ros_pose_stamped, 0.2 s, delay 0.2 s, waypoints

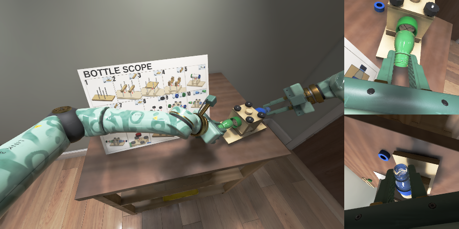R 618 -380 831, 16 65 -75, -77 -39 -50, 24. L 511 -158 831, 38 -73 -57, -88 -47 1, 24. Base. Head 3 48. Camera 214 4 1222, 67 3 -74, 5 -100 0
right_pose: {position: {x: 0.6177, y: -0.3803, z: 0.8306}, orientation: {x: -0.830, y: 0.430, z: 0.082, w: 0.346}}
right_gripper: {position: 0.0236}
left_pose: {position: {x: 0.5107, y: -0.1579, z: 0.8313}, orientation: {x: 0.759, y: -0.454, z: 0.396, w: 0.244}}
left_gripper: {position: 0.0236}
base: {forward: 0.0000, left: 0.0000, turn_left: 0.000}
head: {pan: 0.052, tilt: 0.833}

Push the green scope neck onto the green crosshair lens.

right_pose: {position: {x: 0.6210, y: -0.3881, z: 0.8309}, orientation: {x: -0.829, y: 0.437, z: 0.076, w: 0.339}}
right_gripper: {position: 0.0199}
left_pose: {position: {x: 0.5129, y: -0.1588, z: 0.8322}, orientation: {x: 0.764, y: -0.467, z: 0.377, w: 0.235}}
left_gripper: {position: 0.0201}
base: {forward: -0.0002, left: 0.0000, turn_left: 0.001}
